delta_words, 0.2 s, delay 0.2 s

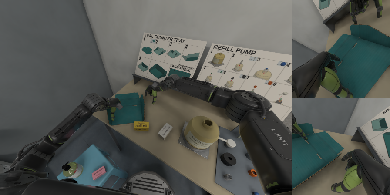R 22 486 473, -24 96 -15, -54 0 84, 52, tips 15 1 125, 15 93 125, 7 43 74, -10 40 66, -21 39 59. L -186 503 376, 0 100 0, -18 0 -98, 72, tips 15 12 123, 15 -106 124, 6 -44 75, -10 -40 67, -22 -39 60. Base. Head 8 45. Camera 1342, 0 71 70, 100 0 0

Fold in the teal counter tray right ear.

R left 8 down 24 cw 1t500500500i500500500m500500500r500500500l500500500 L right 7 down 21 away 2 cw 1 open 1t500500500i501500500m500500500r500500500l500500500 B500500500 E499500
